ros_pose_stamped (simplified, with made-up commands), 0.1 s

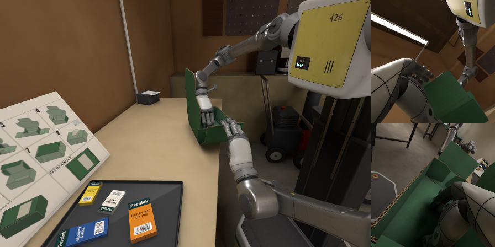R 409 -248 868, 0 0 -100, 1 100 0, 62, tips 12 12 134, 25 90 135, 6 90 135, -12 90 131. L 399 5 934, 1 -98 -21, 0 21 -98, 104, tips 9 10 133, 25 -113 135, 6 -113 135, -12 -113 131. Camera 636 527 1263, -14 -89 -43, -98 17 -4
right_pose: {position: {x: 0.4089, y: -0.2482, z: 0.8683}, orientation: {x: 0.007, y: 1.000, z: 0.001, w: 0.001}}
right_gripper: {position: 0.0616}
right_thumb: {thumb_x: 0.0123, thumb_y: 0.0122, thumb_z: 0.1340}
right_index: {index_x: 0.0249, index_y: 0.0898, index_z: 0.1351}
right_middle: {middle_x: 0.0065, middle_y: 0.0902, middle_z: 0.1349}
right_ring: {ring_x: -0.0116, ring_y: 0.0900, ring_z: 0.1315}
left_pose: {position: {x: 0.3991, y: 0.0052, z: 0.9338}, orientation: {x: -0.002, y: 0.777, z: -0.629, w: 0.002}}
left_gripper: {position: 0.1037}
left_thumb: {thumb_x: 0.0088, thumb_y: 0.0101, thumb_z: 0.1328}
left_index: {index_x: 0.0246, index_y: -0.1125, index_z: 0.1347}
left_middle: {middle_x: 0.0065, middle_y: -0.1125, middle_z: 0.1350}
left_ring: {ring_x: -0.0115, ring_y: -0.1132, ring_z: 0.1314}

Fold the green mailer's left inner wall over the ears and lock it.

right_pose: {position: {x: 0.4077, y: -0.2494, z: 0.8590}, orientation: {x: 0.007, y: 1.000, z: 0.004, w: -0.002}}
right_gripper: {position: 0.0590}
right_thumb: {thumb_x: 0.0124, thumb_y: 0.0138, thumb_z: 0.1343}
right_index: {index_x: 0.0249, index_y: 0.0897, index_z: 0.1351}
right_middle: {middle_x: 0.0065, middle_y: 0.0888, middle_z: 0.1355}
right_ring: {ring_x: -0.0115, ring_y: 0.0901, ring_z: 0.1315}
left_pose: {position: {x: 0.4002, y: 0.0031, z: 0.9321}, orientation: {x: -0.003, y: 0.777, z: -0.629, w: 0.002}}
left_gripper: {position: 0.0914}
left_thumb: {thumb_x: 0.0098, thumb_y: 0.0001, thumb_z: 0.1338}
left_index: {index_x: 0.0246, index_y: -0.1045, index_z: 0.1357}
left_middle: {middle_x: 0.0065, middle_y: -0.1055, middle_z: 0.1350}
left_ring: {ring_x: -0.0115, ring_y: -0.1072, ring_z: 0.1313}
